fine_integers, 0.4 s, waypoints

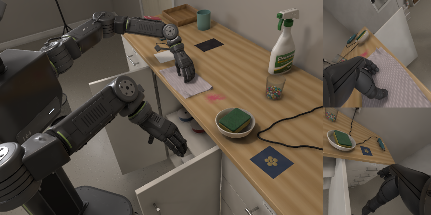R 548 26 1015, 0 0 -100, 100 0 0, 81, tips 13 -10 103, 18 89 104, 3 90 105, -11 90 102, -24 88 86. L 432 518 894, 0 0 -100, -74 67 0, 50, tips 12 -8 105, 18 -71 106, 4 -71 106, -11 -71 102, -23 -73 91. Camera 773 -417 1562, -35 69 -64, 93 35 -13
54785,2566,101468,-22209,-22218,43,8060,1252,-1035,10329,1776,8898,10427,330,8962,10528,-1056,8990,10218,-2367,8784,8576,43232,51848,89381,12666,-28735,37,5000,1237,-829,10453,1778,-7077,10577,375,-7101,10565,-1072,-7133,10244,-2283,-7282,9137

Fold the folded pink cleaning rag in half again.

54823,2555,101436,-22206,-22219,12,8060,1252,-1034,10330,1776,8898,10428,330,8961,10529,-1056,8989,10218,-2367,8783,8577,43252,51895,89011,12669,-28732,35,5027,1241,-823,10453,1774,-7063,10475,341,-7139,10545,-1071,-7151,10245,-2277,-7287,9134
